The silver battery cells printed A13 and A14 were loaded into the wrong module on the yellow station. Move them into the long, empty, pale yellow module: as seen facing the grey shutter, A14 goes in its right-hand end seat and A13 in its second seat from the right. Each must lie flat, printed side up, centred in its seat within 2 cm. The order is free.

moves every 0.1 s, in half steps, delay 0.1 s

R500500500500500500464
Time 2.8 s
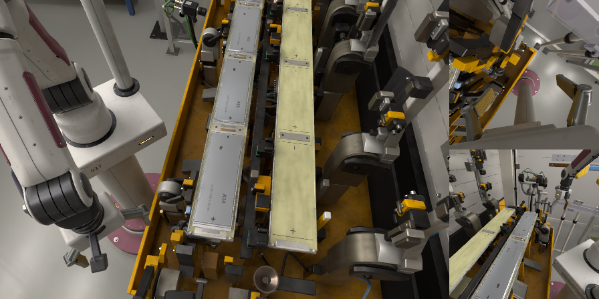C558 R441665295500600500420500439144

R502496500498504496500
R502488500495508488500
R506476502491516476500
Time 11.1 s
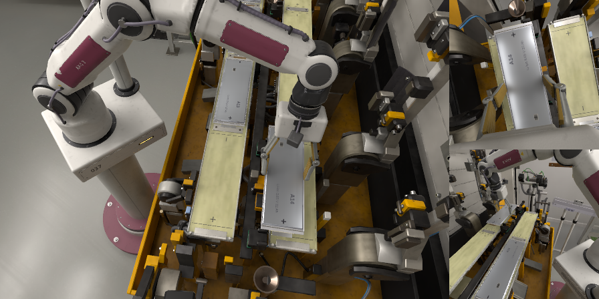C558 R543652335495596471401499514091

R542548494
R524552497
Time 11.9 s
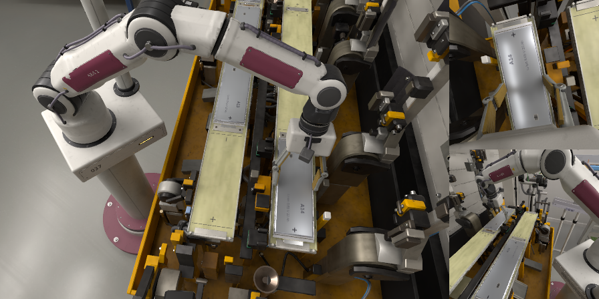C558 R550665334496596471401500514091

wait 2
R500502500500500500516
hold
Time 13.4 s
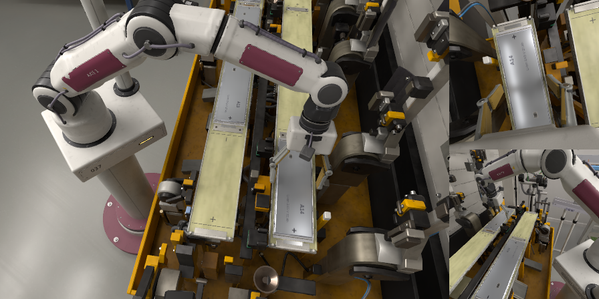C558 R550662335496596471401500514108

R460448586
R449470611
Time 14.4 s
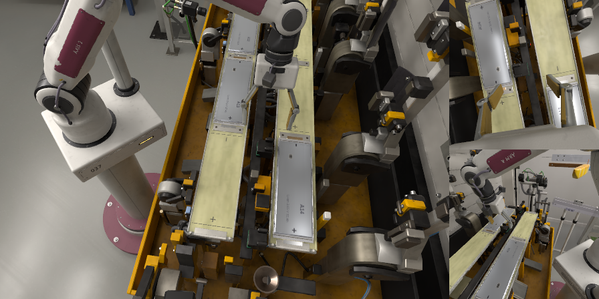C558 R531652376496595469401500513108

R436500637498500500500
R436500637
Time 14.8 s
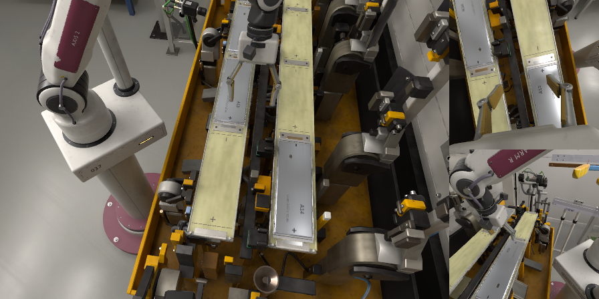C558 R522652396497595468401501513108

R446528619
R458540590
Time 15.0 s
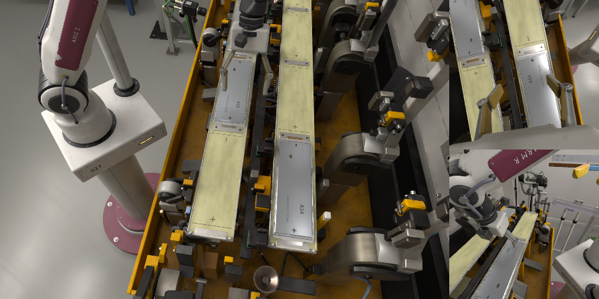C558 R517652407497594467401501513108

R471546561
R484540533
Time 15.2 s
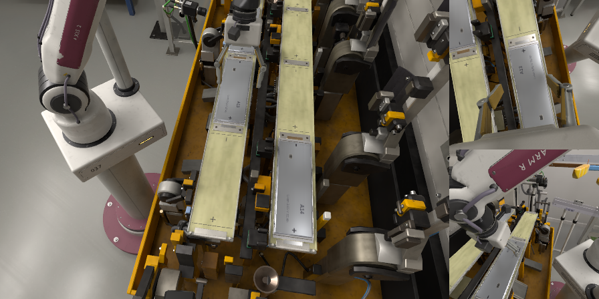C558 R513655415496594467401501513108

R493532516
R496520506
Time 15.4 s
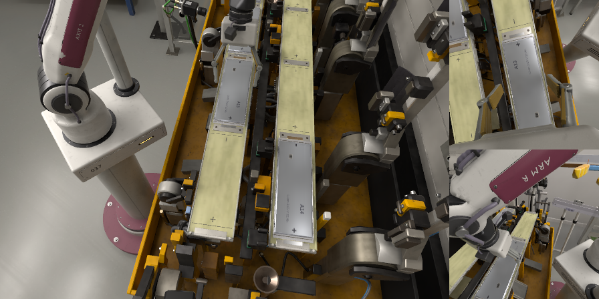C558 R512658419496594467401501513108

hold
hold
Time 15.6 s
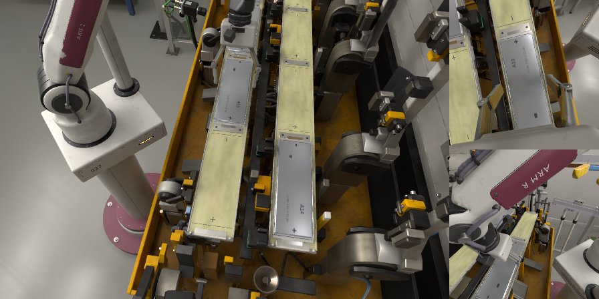C558 R511660419496594467401500513108

hold
hold
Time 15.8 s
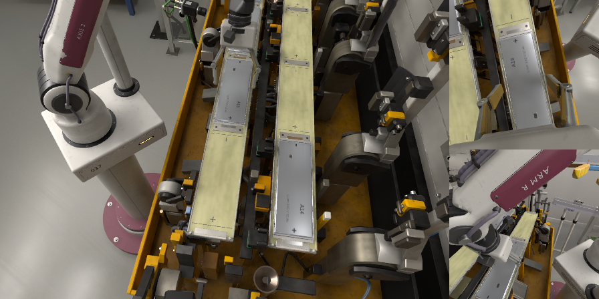C558 R511661419496595468401500513108

R500508500
R500516500
R500524500
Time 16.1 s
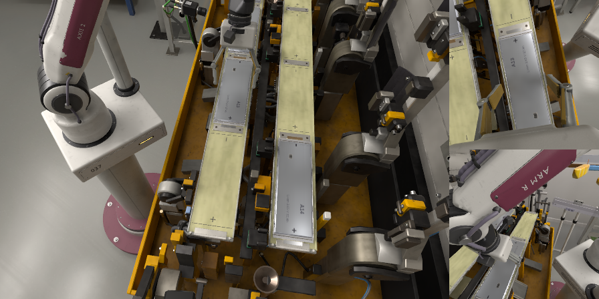C558 R511661419496595468401500513108

R500524500
R502520500
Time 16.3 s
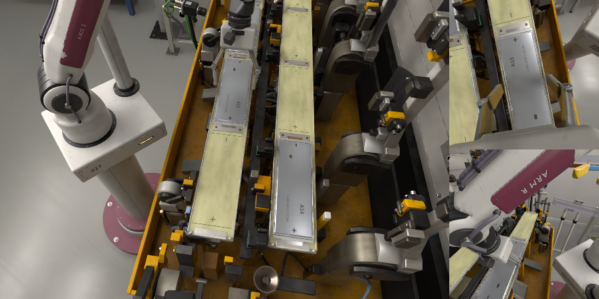C558 R511663419496595468401500513108

R502514500
R500510500
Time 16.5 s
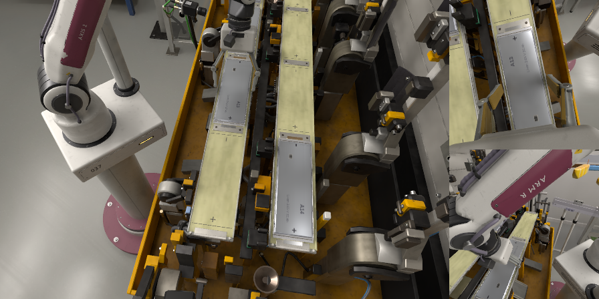C558 R511664419496595468401500513108

hold
hold
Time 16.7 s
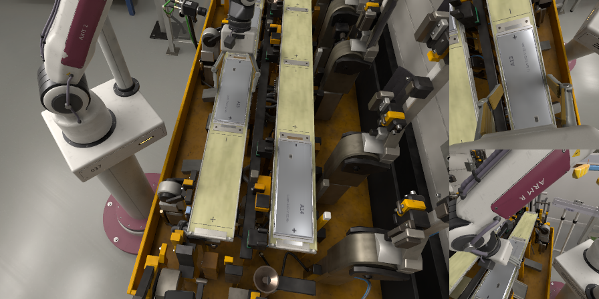C558 R511665419496595468401500513108

hold
hold
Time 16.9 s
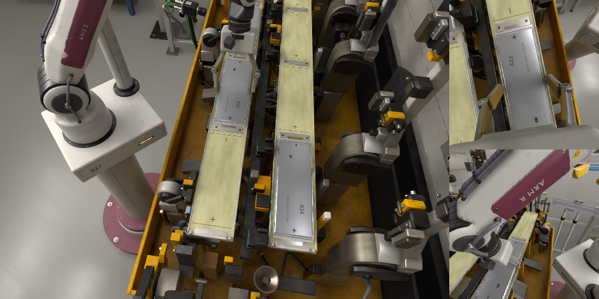C558 R511665419496595468401500513108

R500500500500500500472
hold
hold
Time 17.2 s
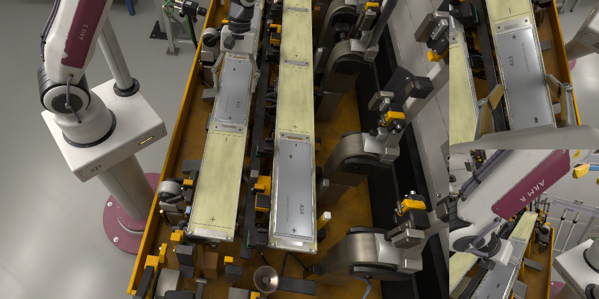C558 R511665419496595468401500513108

hold
hold
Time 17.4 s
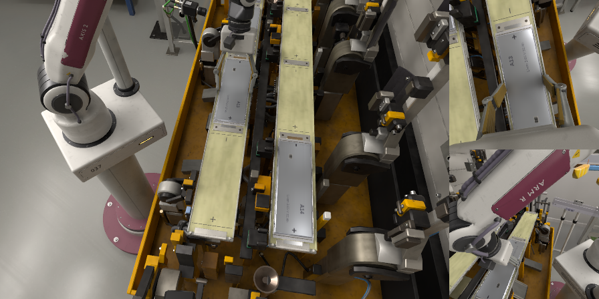C558 R511665419496595468401500513091

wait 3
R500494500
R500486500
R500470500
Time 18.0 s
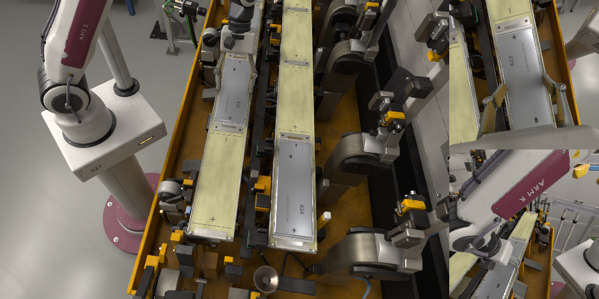C558 R511665419496595468401500513091

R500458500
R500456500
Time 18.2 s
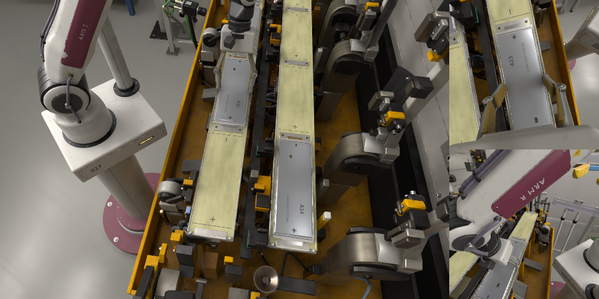C558 R511664419496595468401500513091

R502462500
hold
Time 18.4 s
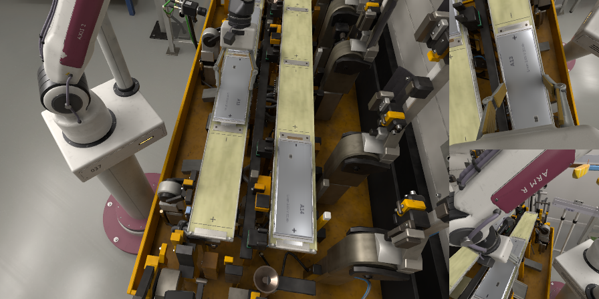C558 R511661419496595468401500513092

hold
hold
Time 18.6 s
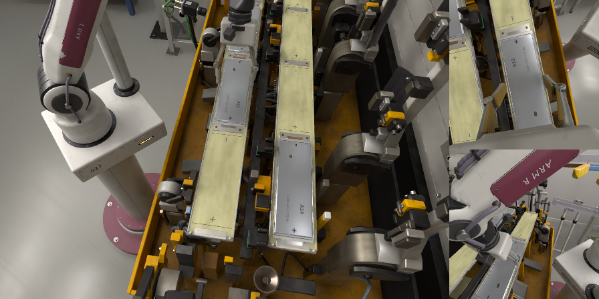C558 R511658419496595468401500513092

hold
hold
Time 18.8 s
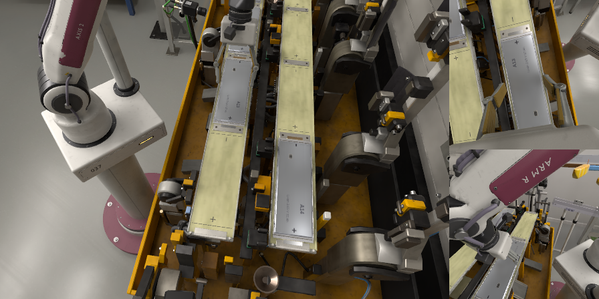C558 R511658419496595468401500513092

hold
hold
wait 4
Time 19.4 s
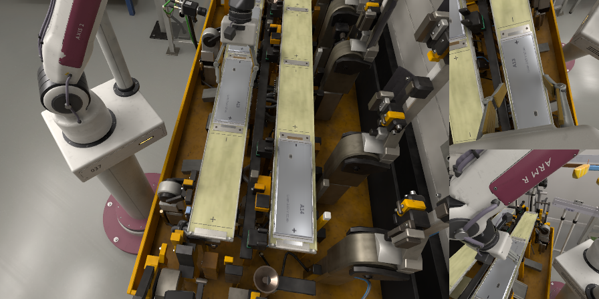C558 R511658419496595468401500513091

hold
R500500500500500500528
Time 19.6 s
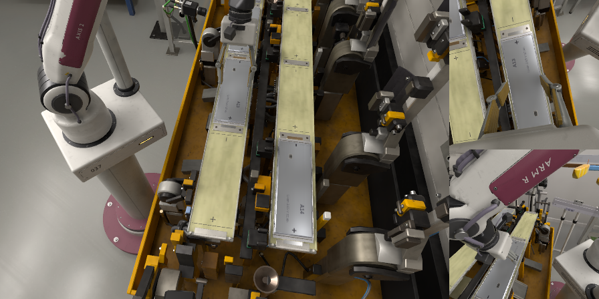C558 R511658419496595468401500513080

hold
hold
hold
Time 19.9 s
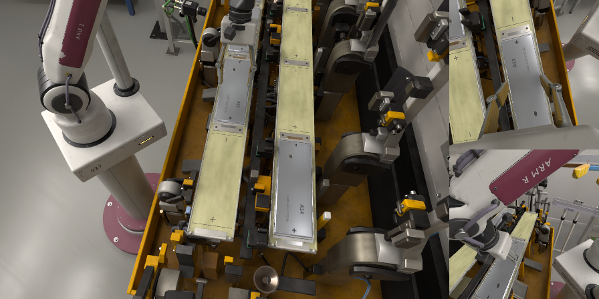C558 R511658419496595468401500513081

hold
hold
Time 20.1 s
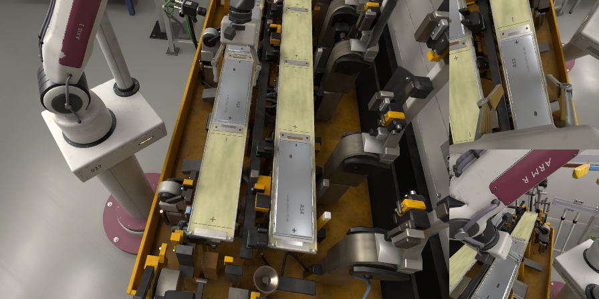C558 R511658419496595468401500513107

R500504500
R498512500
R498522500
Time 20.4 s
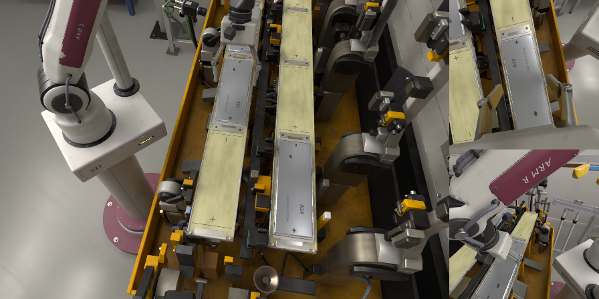C558 R511658419496595468401500513107

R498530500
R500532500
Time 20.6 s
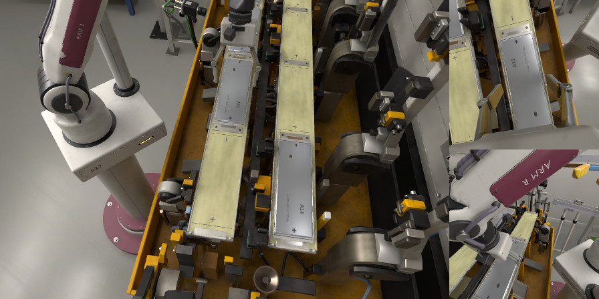C558 R511659419496595468401500513107

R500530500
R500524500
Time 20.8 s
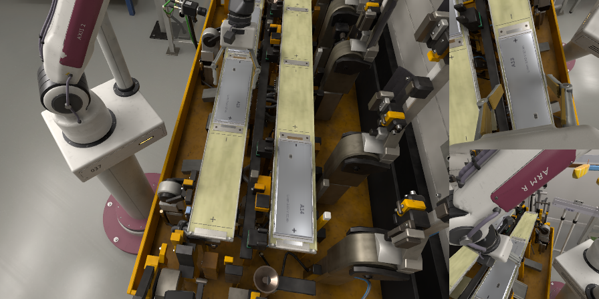C558 R511662419496595468401500513107

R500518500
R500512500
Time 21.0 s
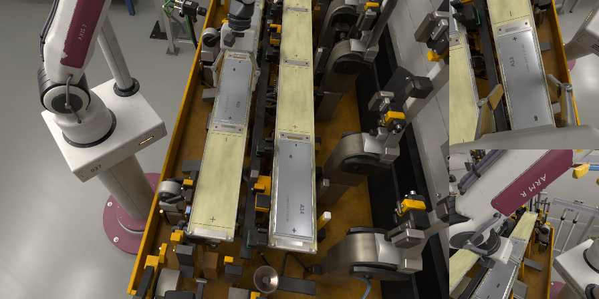C558 R511664419496595468401500513108

hold
R500504500
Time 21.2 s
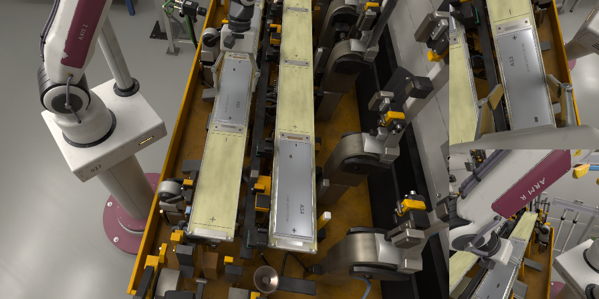C558 R511665419496595468401500513108

hold
hold
